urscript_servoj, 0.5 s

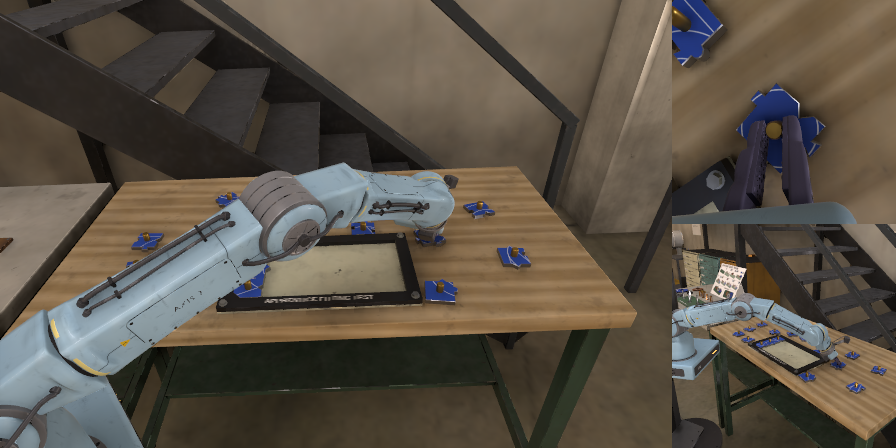R joints 10 67 12 48 9 39 124, 863 -11 27, 56 28 -78, 43 -90 -2, 13. Torso joints 522. Base. Camera 178 -485 594, 54 63 -56, 75 -66 -3
servoj([0.1667, 1.1741, 0.2037, 0.8360, 0.1500, 0.6865, 2.1645])
rq_move(209)
set_torso([0.522])
set_base([0.000, 0.000, 0.0000])

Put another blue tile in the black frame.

servoj([0.1898, 1.1177, 0.2393, 0.8467, 0.1276, 0.7857, 2.0635])
rq_move(255)
set_base([0.000, 0.000, -0.0002])
